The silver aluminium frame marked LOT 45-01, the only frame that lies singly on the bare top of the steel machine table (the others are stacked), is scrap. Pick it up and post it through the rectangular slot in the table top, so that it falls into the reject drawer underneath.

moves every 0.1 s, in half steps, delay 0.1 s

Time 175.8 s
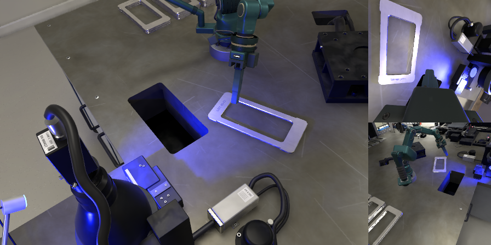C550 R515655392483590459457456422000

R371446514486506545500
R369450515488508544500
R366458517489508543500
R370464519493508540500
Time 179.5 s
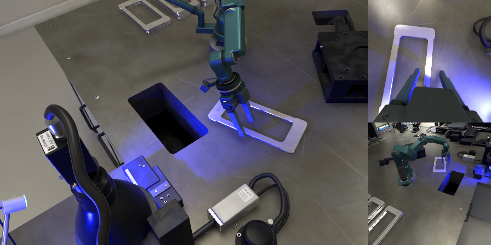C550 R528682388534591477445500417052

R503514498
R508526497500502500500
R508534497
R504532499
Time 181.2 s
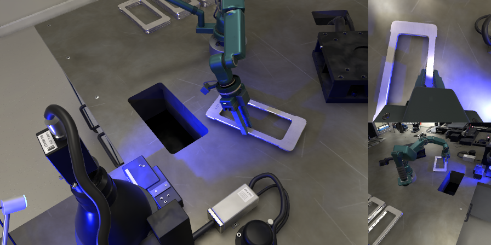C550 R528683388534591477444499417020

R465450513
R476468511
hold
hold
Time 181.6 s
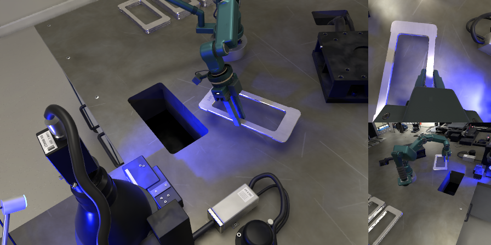C550 R523675390534591477444499417020

hold
R486486501499502508500
R470474503496504518500
R451460504494504529500
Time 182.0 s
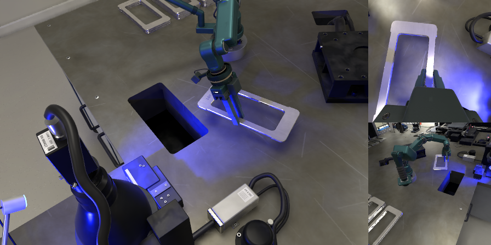C550 R521674390531592476444497417020

R440452507492506536500
R432446508490506540500
R427444509488508541500
R423442510488508541500
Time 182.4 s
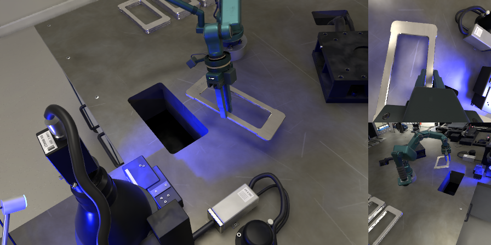C550 R511667392510595470443481420019

R421442511488508541500
R416442515488508541500
R412444516487510542500
R408444516487510542500
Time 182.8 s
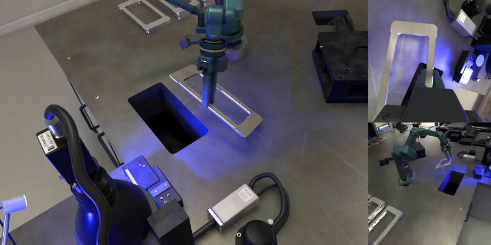C550 R499658393488593464446464424019

R404444519487510542500
R400446519489508543500
R397452522491508542500
R401464521495506541500
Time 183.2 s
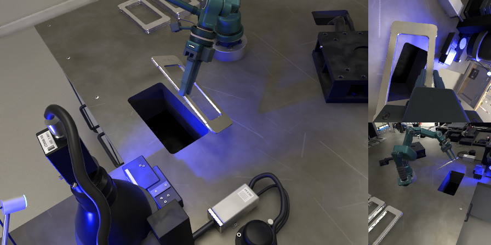C550 R481648397461582458455443431019

R407478522497504537500
R421494521501502532500
R437506519505500524500
R461510514506500515500
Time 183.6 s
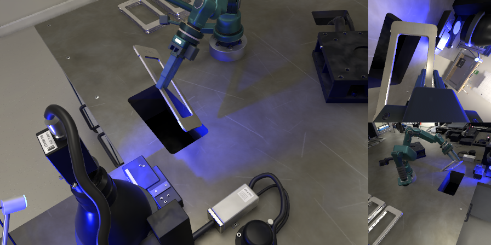C550 R466645400444571457467433433019

hold
hold
hold
hold
R488516504506496508500
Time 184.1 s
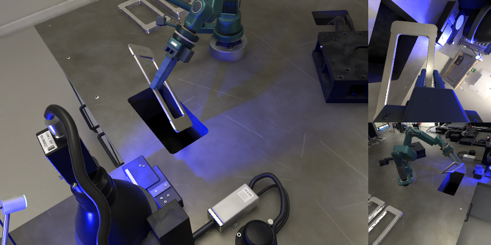C550 R462646401440569459470434432019

R477534509514494515500
R472554516521490522500
R475568521525488524500
R485582524527484523500
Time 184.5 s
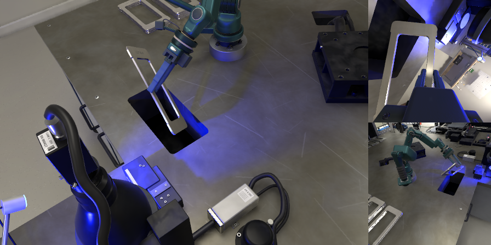C550 R459650402437567461477436427019

R495594521525482521500
R504604512520484517500
R510610503514486512500
R513606498508490507500
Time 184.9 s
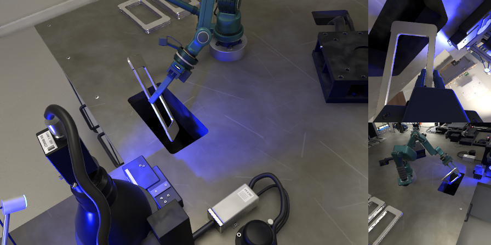C550 R457665405431563465492445417019

R514596495503492500500
R514576495499496496500
R513560498498498494500
R512538499
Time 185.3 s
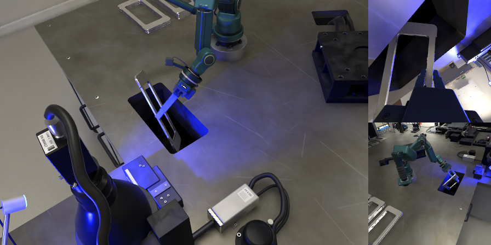C550 R459682405432563463497446416020

R507522500499500498537
hold
R500504500
R500502500
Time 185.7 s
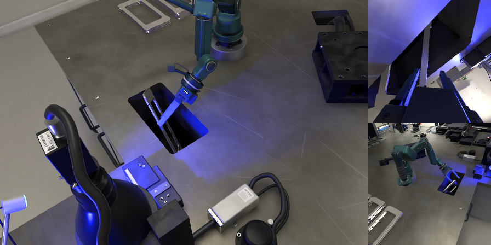C550 R460687404433563462496445416054

hold
hold
hold
hold
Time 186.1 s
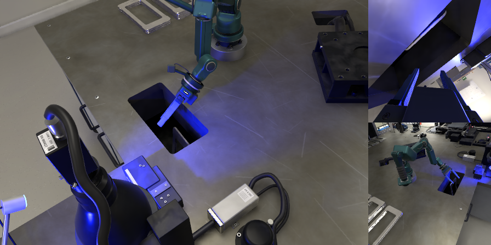C550 R460688404433563462496445416056

hold
R512470506
R523438511
R523404508
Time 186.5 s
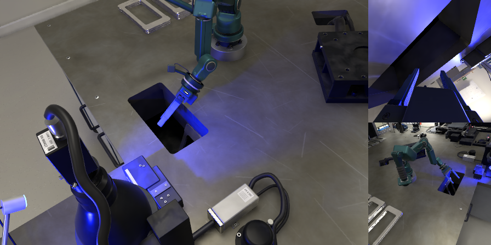C550 R461687405433564462496446416056

R514390502502500499523
R504390495
R498404491
R497436492
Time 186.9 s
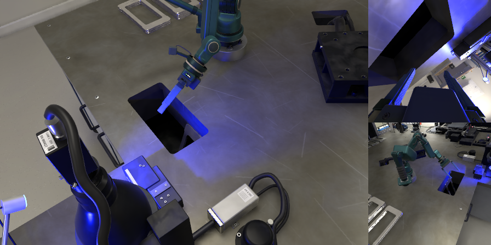C550 R463670405433564462496446416079

hold
R499490498
hold
hold
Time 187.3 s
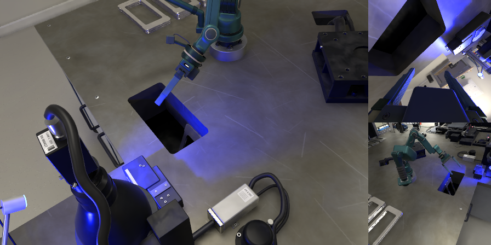C550 R463662404433564462496446416079

hold
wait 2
R499508508497504490485
R498514514496508478500
R497520520498514467500
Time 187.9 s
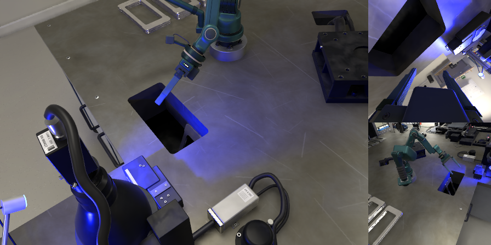C550 R463662405434566463493446416065

R498522521499516461500
R499524518497518460500
R499522516496518461500
R498522514498518464500
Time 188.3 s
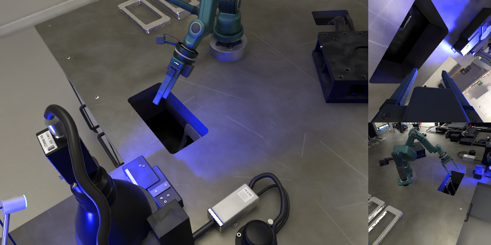C550 R463666408447578467474448419065

R499522516501518464500
R501526514501520464500
R502530513501520462500
R504536512503522460500
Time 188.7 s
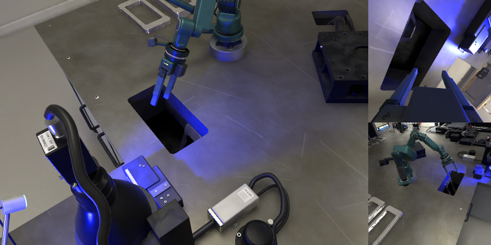C550 R462670411461588472455455423065

R504540512505522459500
R504544512506524458500
R503548510506524458500
R502554509507526460500
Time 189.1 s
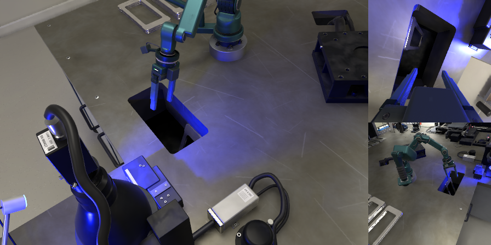C550 R462677413480595478436470429065

R502564509509526461500
R502572509511524464500
R500580507511522467500
R499578506508518474500
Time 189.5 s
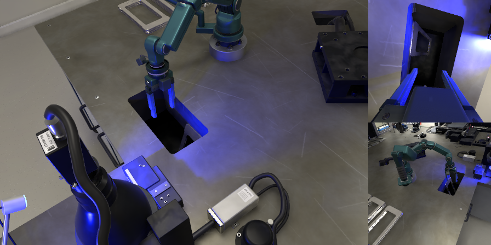C550 R462687414499599485421490439065

R500570503505512484500
R498554501
R500532500
hold
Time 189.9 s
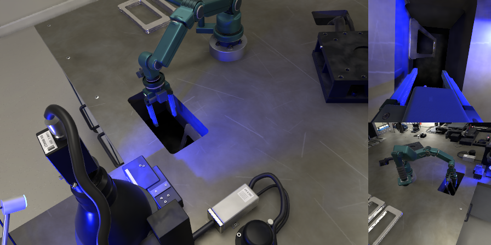C550 R462699415508599488417500444064

hold
hold
hold
R503518500502500499513
R507538500
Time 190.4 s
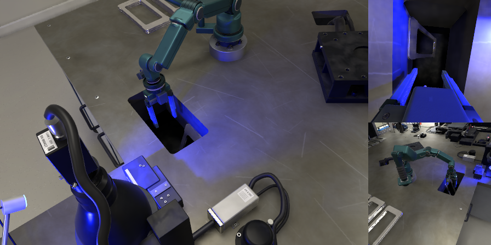C550 R462700415508599488417500444064

R513564500502500496500
R516580501501500494500
R516590501500500493500
R514592499497500492500
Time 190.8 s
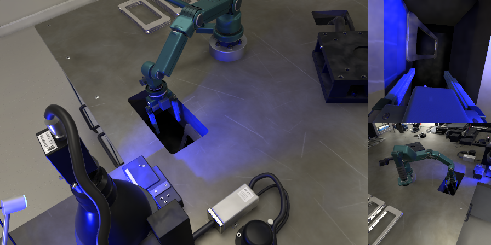C550 R464708415510599489417502444077

R512588499493500490500
R510580500489500488500
R509566498486500488500
R509550496486502488500
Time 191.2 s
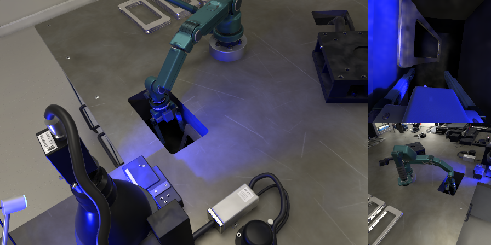C550 R466724415515598486417505444077

R508532491486502491500
R509518486486502491500
R510508483487500492500
R510504483488500494500
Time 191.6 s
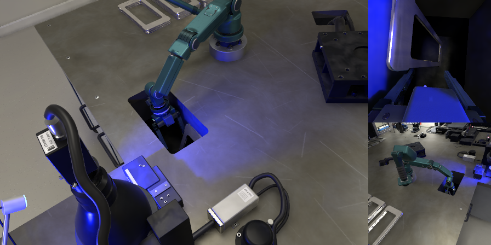C550 R468730414521595478417506444077

R504500485489500496500
R499498486490500500500
R492494483487500502500
R490490480484500505474
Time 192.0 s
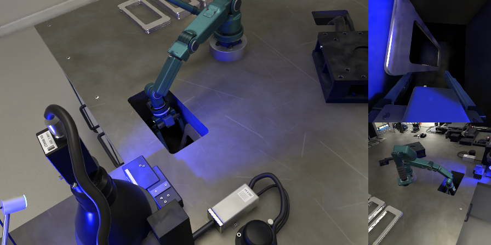C550 R469731411524593472417504444078

R489484476478500504500
R491480474475500503464
R495480476477500502500
R499482481483500500500
